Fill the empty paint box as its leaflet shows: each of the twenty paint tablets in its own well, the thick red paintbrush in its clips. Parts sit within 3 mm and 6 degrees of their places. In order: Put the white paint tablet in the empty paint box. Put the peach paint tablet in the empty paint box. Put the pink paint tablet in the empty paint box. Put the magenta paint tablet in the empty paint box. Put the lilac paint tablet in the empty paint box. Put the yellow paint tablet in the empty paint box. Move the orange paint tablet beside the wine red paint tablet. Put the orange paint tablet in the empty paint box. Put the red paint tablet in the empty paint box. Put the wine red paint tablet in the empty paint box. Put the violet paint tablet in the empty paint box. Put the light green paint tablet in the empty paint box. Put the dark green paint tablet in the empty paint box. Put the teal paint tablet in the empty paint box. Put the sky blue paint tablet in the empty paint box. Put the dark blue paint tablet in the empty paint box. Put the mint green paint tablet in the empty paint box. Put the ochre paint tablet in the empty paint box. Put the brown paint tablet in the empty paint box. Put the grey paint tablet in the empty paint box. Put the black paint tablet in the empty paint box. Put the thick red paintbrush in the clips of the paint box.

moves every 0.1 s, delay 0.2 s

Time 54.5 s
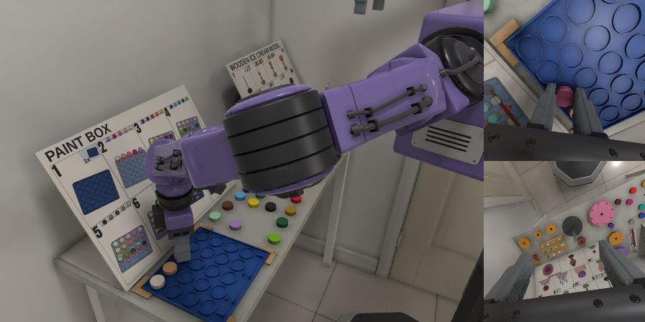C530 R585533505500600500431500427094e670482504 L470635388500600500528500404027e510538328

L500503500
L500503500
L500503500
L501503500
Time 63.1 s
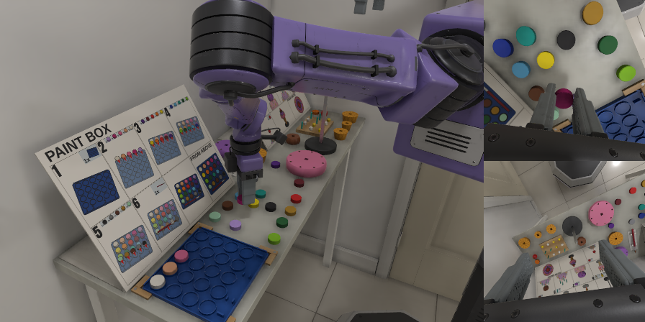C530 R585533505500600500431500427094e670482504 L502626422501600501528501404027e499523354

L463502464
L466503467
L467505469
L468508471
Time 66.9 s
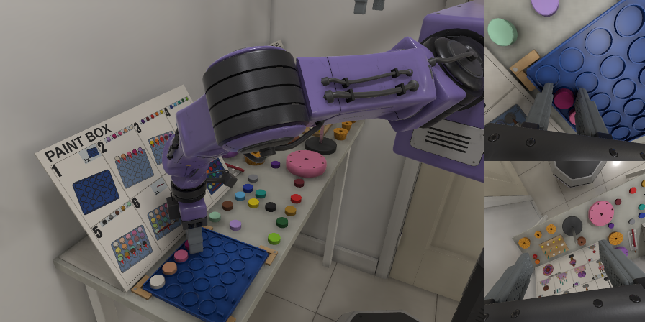C530 R586533505500600500431500427094e670482504 L475637397500600500528500404034e505532336

L501492500
L502484501
L507476505
L515475510e507504488
L526479518
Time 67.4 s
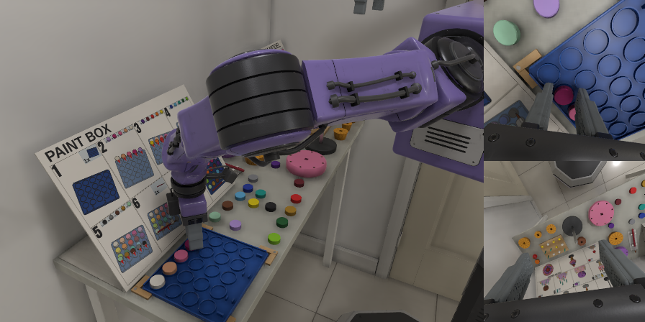C530 R585533505500600500431500427094e670482504 L476633397500600500528500404034e506532335

L535486525
L539494530
L538500531
L535509527
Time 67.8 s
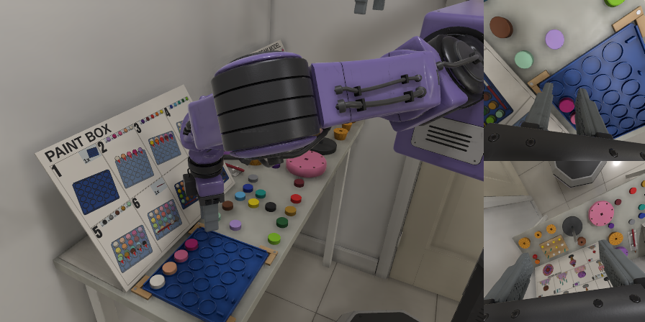C530 R586533505500600500431500427094e670482504 L485626404500600500528500404034e507532333

L529516521
L519520513
L509519506
L503513502
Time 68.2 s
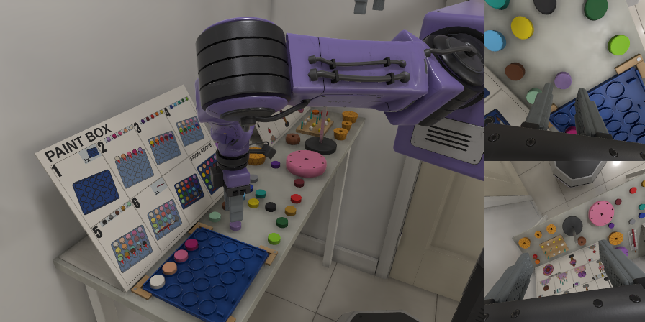C530 R586533505500600500431500427094e670482504 L497630413500600499528499404034e502527344

hold
hold
hold
L501501500
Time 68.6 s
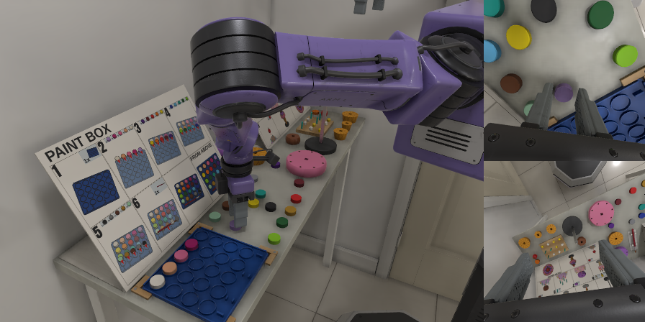C530 R585533505500600500431500427094e670482504 L499634414500600500528500404034e500528348

L502504500
L501506500
L500507500
L500507500
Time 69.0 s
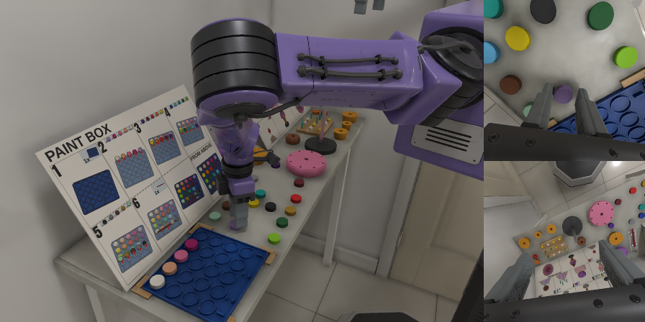C530 R585533505500600500431500427094e670482504 L499635414500600500528500404034e500528348

L500506499
L500504500
hold
hold
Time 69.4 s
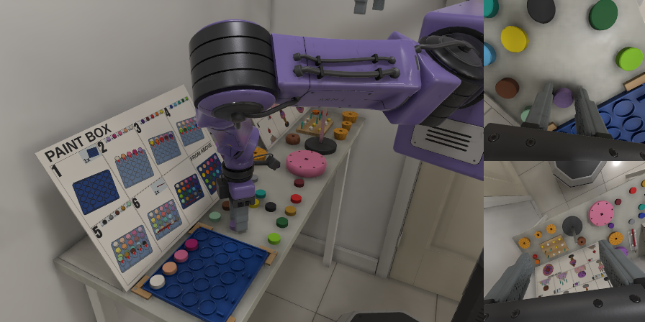C530 R585533505500600500431500427094e670482504 L499637414500600500528500404034e499528350

hold
L500500500500500500495
hold
L500500500500500500495
hold
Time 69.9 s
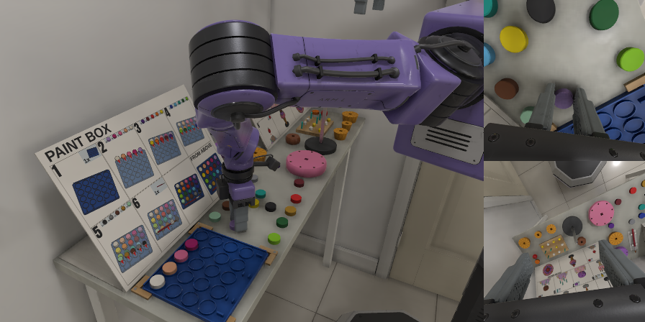C530 R585533505500600500431500427094e670482504 L499637414500600500528500404029e499529350

hold
hold
L500500500500500500495
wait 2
L500492500
L499484499
L493474496
L486470492
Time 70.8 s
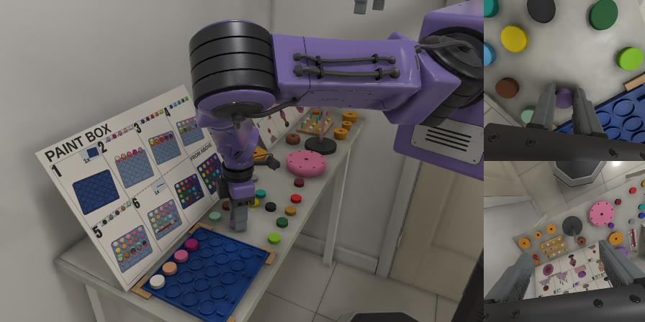C530 R585533505500600500431500427094e670482504 L499636414500600500528500404027e499528350

L472475486
L462486482
L459503480
L465516482
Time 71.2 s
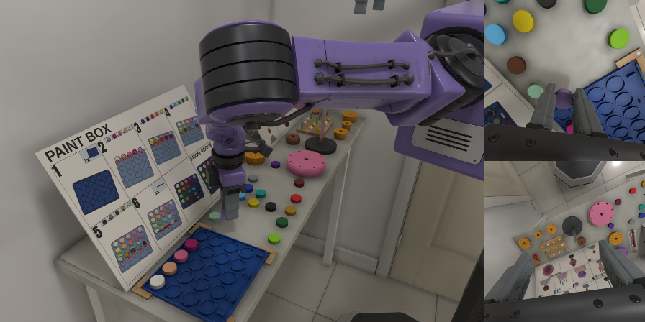C530 R586533505500600500431500427094e670482504 L493626411500600501528501404027e503527341

L478522488
L490521495
L498513499
hold
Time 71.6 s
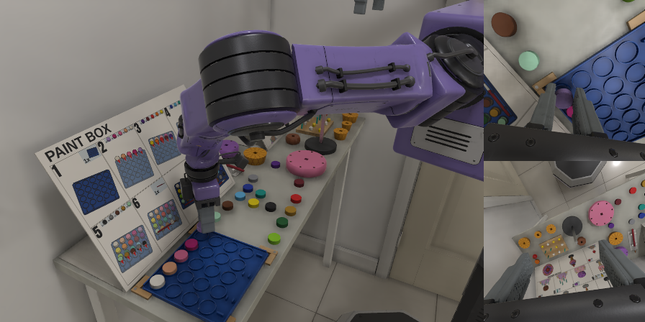C530 R585533505500600500431500427094e670482504 L481632405501600500528500404027e503529340

hold
hold
L499501501
L498501502
L498502501
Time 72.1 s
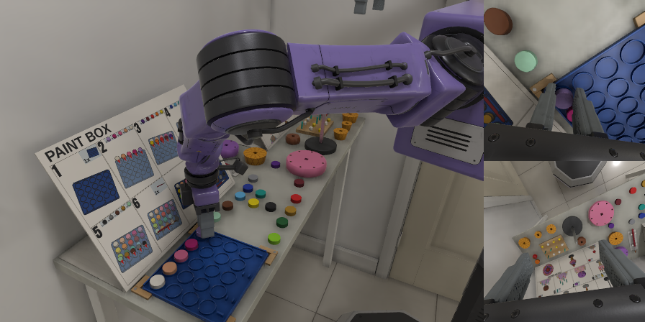C530 R585533505500600500431500427094e670482504 L481634405500600500528500404027e503529341

hold
hold
hold
L499500500
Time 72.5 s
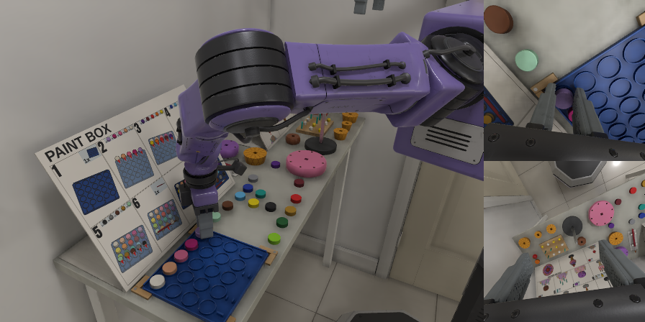C530 R585533505500600500431500427094e670482504 L480635406500600500528500404027e502529342

hold
hold
L500501501
hold
L500502501
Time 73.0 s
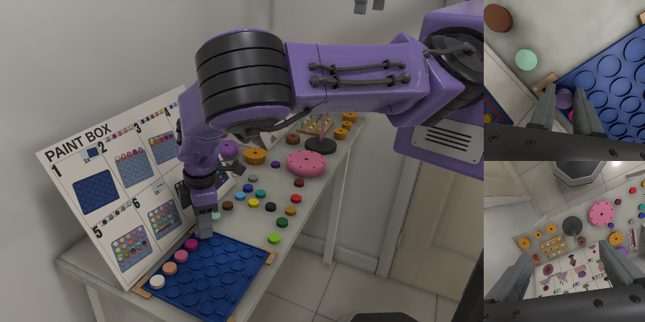C530 R585533505500600500431500427094e670482504 L480635406500600500528500404027e502529342

L500502500
L500503500
hold
hold
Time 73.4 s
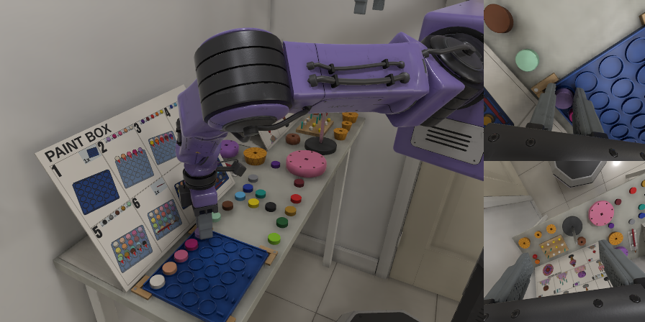C530 R585533505500600500431500427094e670482504 L480635406500600500528500404027e502529343

L500501499
L500500499
hold
hold
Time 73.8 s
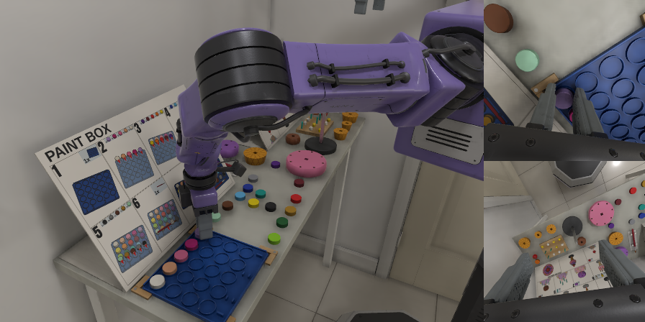C530 R586533505500600500431500427094e670482504 L480636406500600500528500404027e502529343

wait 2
L500501500
L500502500
L500503500
L500504500
hold
L500504499
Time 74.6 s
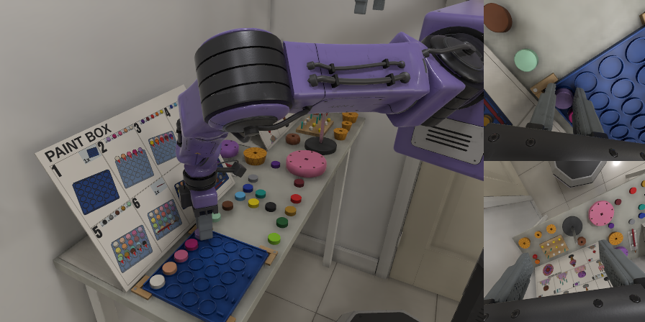C530 R586533505500600500431500427094e670482504 L480636406500600500528500404027e502529343

L500502500
L500500500
hold
L500499500
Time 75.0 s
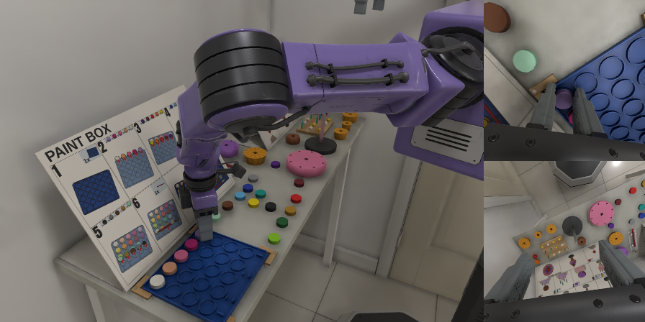C530 R586533505500600500431500427094e670482504 L480636406500600500528500404027e502530343

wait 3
L500500500500500500514
L500500500500500500507
hold
hold
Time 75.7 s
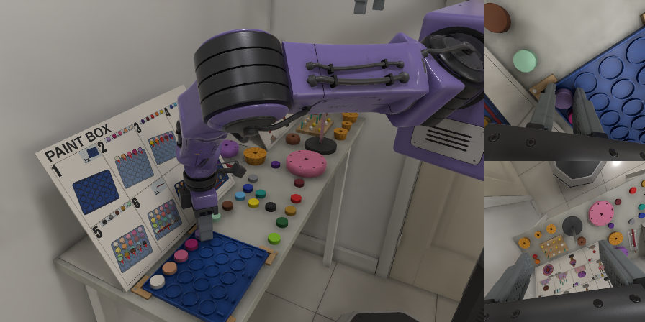C530 R585533505500600500431500427094e670482504 L480636406500600500528500404029e502529343

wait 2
L500496500
L500492501
L501486501500501500500
L504482503500502500500
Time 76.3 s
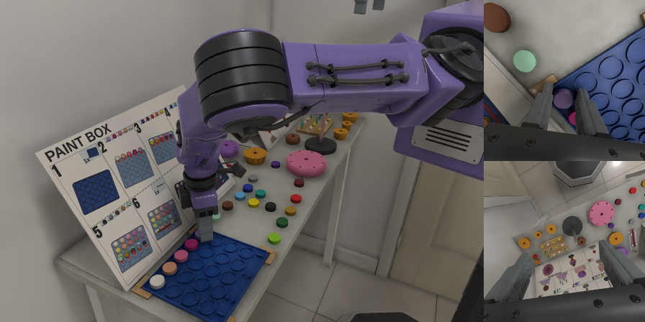C530 R585533505500600500431500427094e670482504 L480636406500600500528500404034e502529343

L510480508500506500500
L516482514500511500500
L522487520500515500500
L526492524500518500500
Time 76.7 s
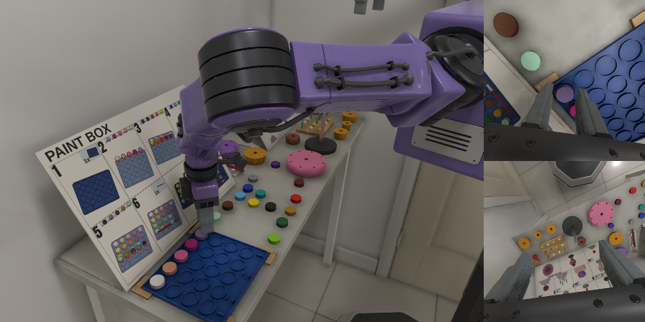C530 R585533505500600500431500427094e670482504 L481630407500600501525500403034e503528340

L528496525500520500500
L527497526500521500500
L527498527500521500500
L527499528500520499500
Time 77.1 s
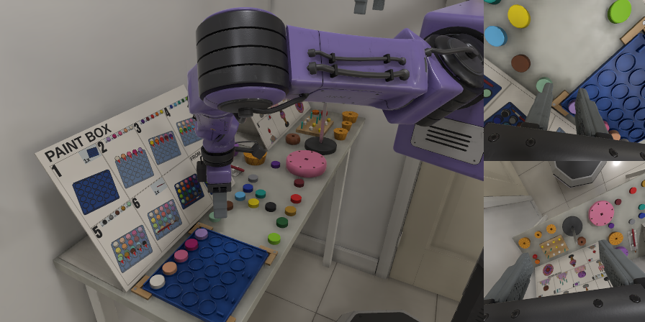C530 R585533505500600500431500427094e670482504 L490626415500600500504500400034e501524346

L528501528500519499500
L527503527500518499500
L525505524501517500500
L522508520501514500500
